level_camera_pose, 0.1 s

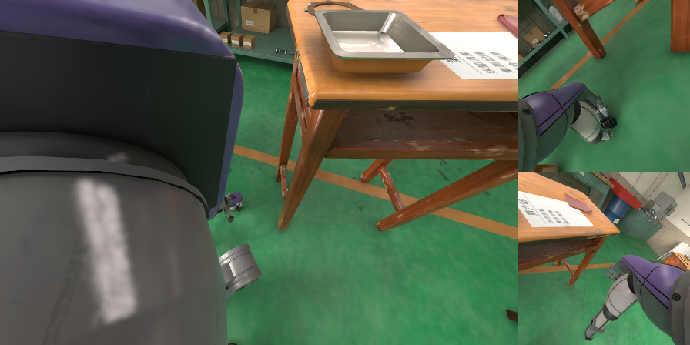R 297 112 11, 0 100 0, 91 0 41, 96, tips 15 -12 123, 21 106 124, 4 106 125, -13 107 122. L -111 852 332, -3 100 -4, -59 -6 -81, 20, tips 15 -29 124, 24 -63 125, 7 -63 125, -10 -40 62. Head 66 57. Camera 872, 0 84 54, 100 0 0
R574528253500600500591500541096t500500500i500500500m500500500r500500500 L472713333497600496441494419020t500500500i500500500m500500500r500500500 E500500

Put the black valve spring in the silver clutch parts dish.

L472713333496600496441494419005t502482494i499511497m500511496r500500498
